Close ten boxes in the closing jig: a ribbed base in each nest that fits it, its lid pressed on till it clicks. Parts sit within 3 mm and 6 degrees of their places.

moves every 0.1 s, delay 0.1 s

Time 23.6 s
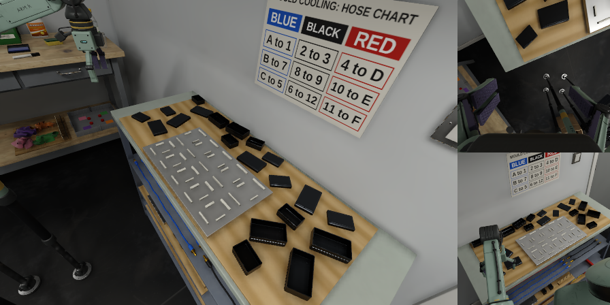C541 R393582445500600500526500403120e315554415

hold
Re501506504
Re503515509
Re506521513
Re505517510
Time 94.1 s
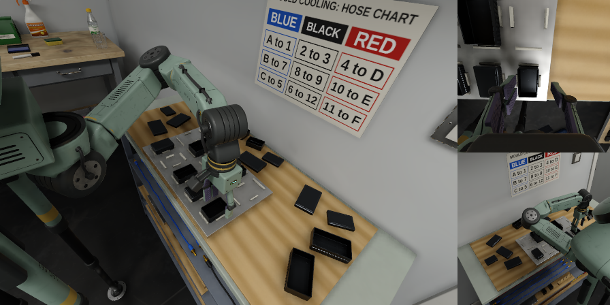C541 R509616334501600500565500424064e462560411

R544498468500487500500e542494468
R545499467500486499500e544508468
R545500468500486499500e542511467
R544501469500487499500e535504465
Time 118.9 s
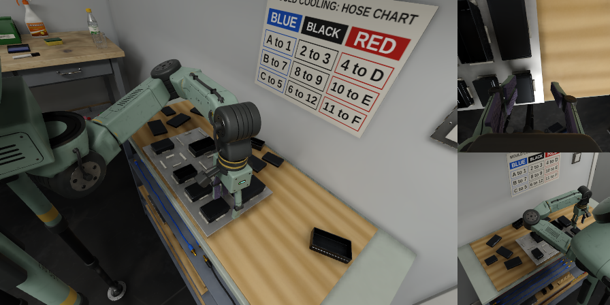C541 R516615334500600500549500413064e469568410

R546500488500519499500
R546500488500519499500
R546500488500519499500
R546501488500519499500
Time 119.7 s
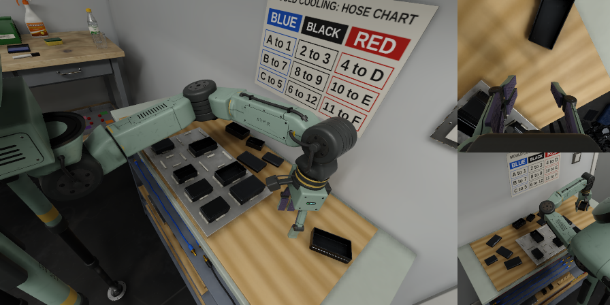C541 R554615323499600500495500400064e494572388

R547502488500519498500e522501463
R544504489500517498500
R539508490500513499500
R527510494500507499500
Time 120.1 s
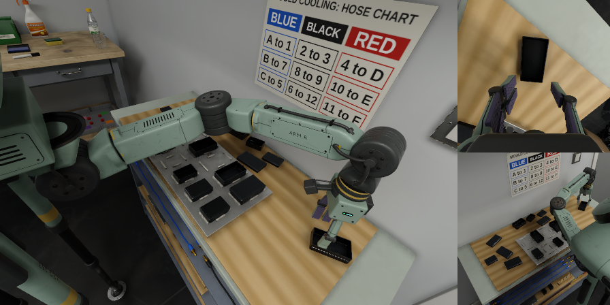C541 R573615318499600500468499405064e503572372

R514508497
R505505499
R501503500
hold
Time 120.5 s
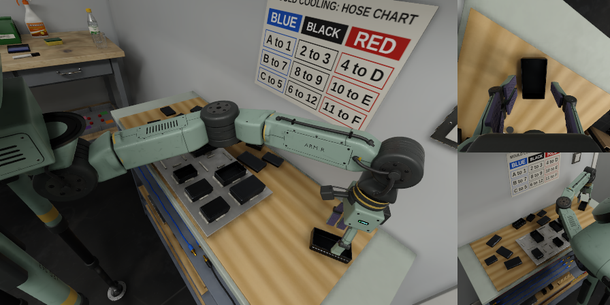C541 R580618316499600500462499407064e506574364

hold
R500500500
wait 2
R500506500500501500500
R500512500
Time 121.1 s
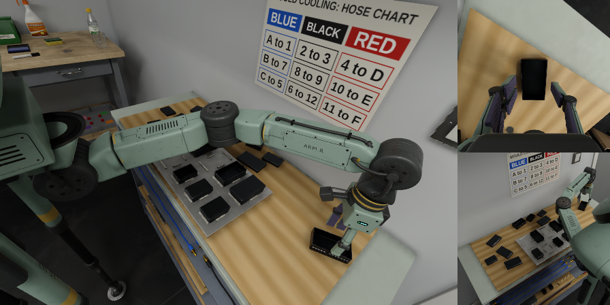C541 R581619316500600500462500407064e506574365

R501515500
R501514500
R500512500
R500509500
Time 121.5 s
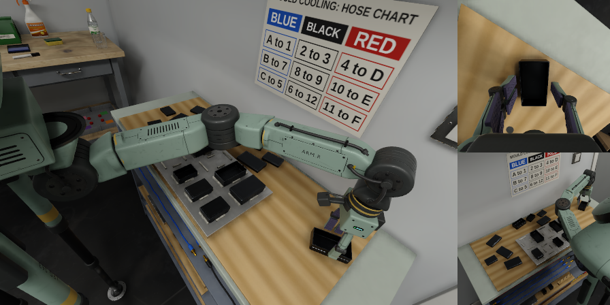C541 R581624316500600500462500408064e507578366

R500505500
hold
hold
R500500500500500500479
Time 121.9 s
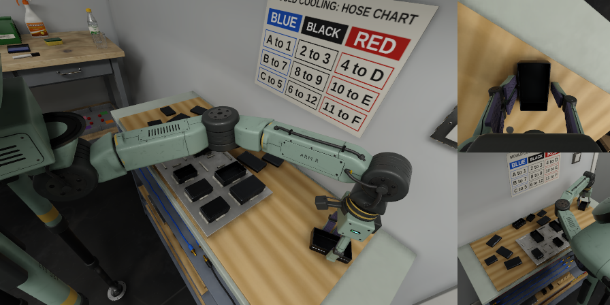C541 R581627316500600500462500408064e507579366

hold
hold
hold
hold
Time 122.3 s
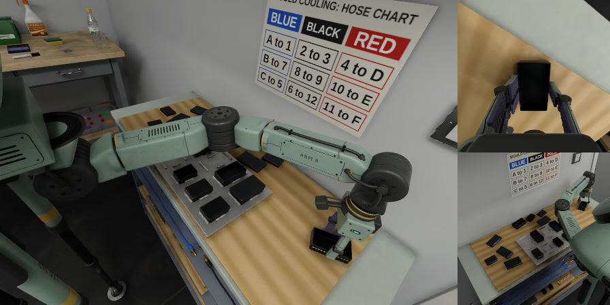C541 R581627316500600500462500408052e507579366

hold
hold
hold
hold
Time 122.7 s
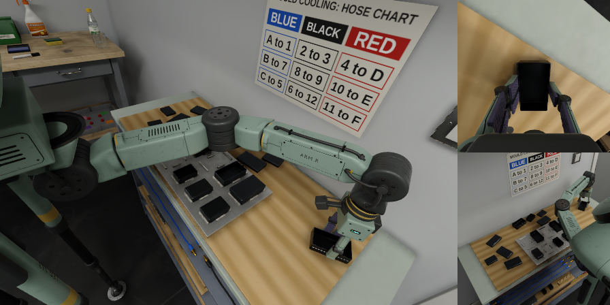C541 R581627316500600500462500408052e507579366

hold
R500489500501500499500e499491499
R498478502501499499500e498485500
R490468508500495500500e493482509
R480467517500489500500
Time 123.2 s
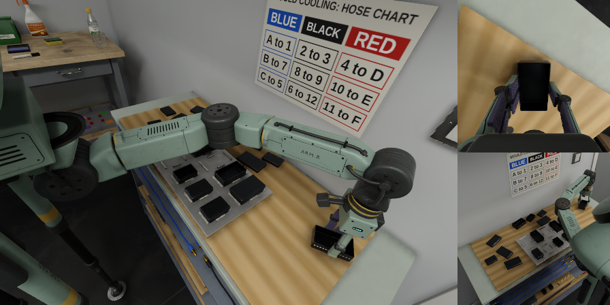C541 R580622316501600501462501407052e506576366

R471476527500486500500
R463488533500485501500e474495545
R461497536499485501500e471498546
R460499536499484501500e468498544
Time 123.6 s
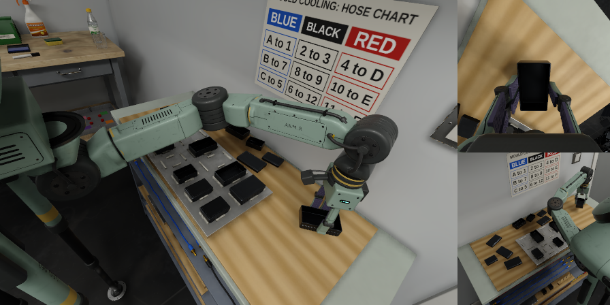C541 R569612327502600501480501402052e499571380

R459500537500484501500e465499542
R459500536500484501500e464499538
R460501536500484501500e462500535
R460500536499484501500e458497533
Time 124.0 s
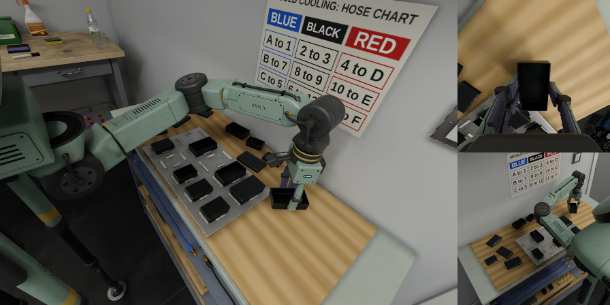C541 R553612342502600501503501400052e484570399

R460500536499484501500e453487529
R460500536500485501500e451485525
R459501537500484501500e450491523
R459500537499484501500e449499522
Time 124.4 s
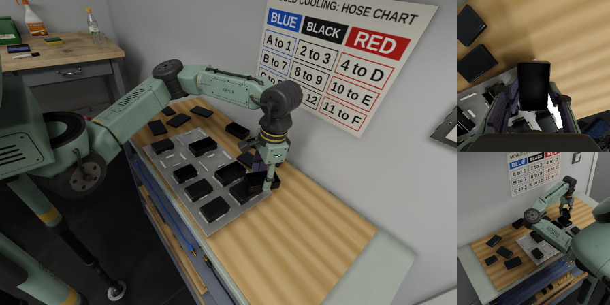C541 R536612358502600501525500403052e465567412

R460500536499485501500e451502518
R459500537500484501500e449502515
R459501537500484501500e448503512
R461502536500485501500e449503508
